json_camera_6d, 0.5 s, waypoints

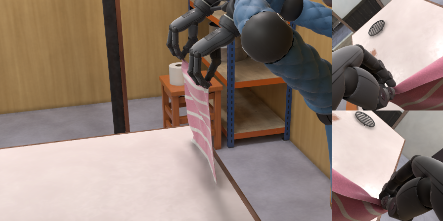R 50 -167 1491, -2 93 36, -98 5 -20, 0, tips 17 47 120, 24 54 124, 6 57 124, -13 51 121. L 99 -77 1263, 5 92 38, 98 -12 17, 0, tips 17 -45 121, 25 -58 124, 6 -56 123, -13 -52 121. Camera 1472, -4 -92 -38
{"right": {"position": [0.050, -0.167, 1.491], "rotation": [0.201, 0.360, -0.911, -0.979, 0.051, -0.197], "gripper": 0.000, "thumb": [0.017, 0.047, 0.120], "index": [0.024, 0.054, 0.124], "middle": [0.006, 0.057, 0.124], "ring": [-0.013, 0.051, 0.121]}, "left": {"position": [0.099, -0.077, 1.263], "rotation": [-0.204, -0.363, 0.909, 0.978, -0.120, 0.172], "gripper": 0.000, "thumb": [0.017, -0.045, 0.121], "index": [0.025, -0.058, 0.124], "middle": [0.006, -0.056, 0.123], "ring": [-0.013, -0.052, 0.121]}}

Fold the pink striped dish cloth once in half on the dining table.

{"right": {"position": [-0.015, -0.103, 1.502], "rotation": [0.203, 0.357, -0.912, -0.956, -0.128, -0.263], "gripper": 0.000, "thumb": [0.020, 0.062, 0.113], "index": [0.023, 0.042, 0.118], "middle": [0.006, 0.050, 0.120], "ring": [-0.013, 0.051, 0.121]}, "left": {"position": [0.034, -0.012, 1.274], "rotation": [-0.205, -0.364, 0.909, 0.978, -0.117, 0.173], "gripper": 0.000, "thumb": [0.020, -0.062, 0.112], "index": [0.024, -0.043, 0.118], "middle": [0.006, -0.051, 0.121], "ring": [-0.013, -0.052, 0.121]}}
